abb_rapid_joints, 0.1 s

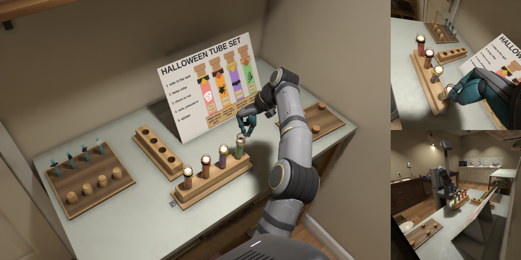R joints 73 36 40 62 4 87 -61, 403 -292 185, -28 9 -96, 88 43 -21, 0, tips 13 34 104, 14 43 105, 5 38 54. Torso joints 503. Base. Camera -69 240 960, 55 -39 -74, -58 -82 0
MoveAbsJ [73.1,36.5,40.1,61.6,4.4,87.3,-60.5], vmax, fine, tool0;
g_MoveTo 0.0;
Set_thumb [12.6,34.1,104.3];
Set_index [13.9,43.4,105.4];
Set_middle [5.1,37.6,53.7];
Set_torso [502.9];
Set_base [0.0,0.0,0.0];

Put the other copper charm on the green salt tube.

MoveAbsJ [71.8,35.7,39.1,61.6,3.2,87.0,-57.3], vmax, fine, tool0;
Set_thumb [13.8,42.9,101.8];
Set_index [14.9,36.1,103.4];
Set_middle [5.2,37.7,53.6];
Set_base [0.0,0.1,0.0];
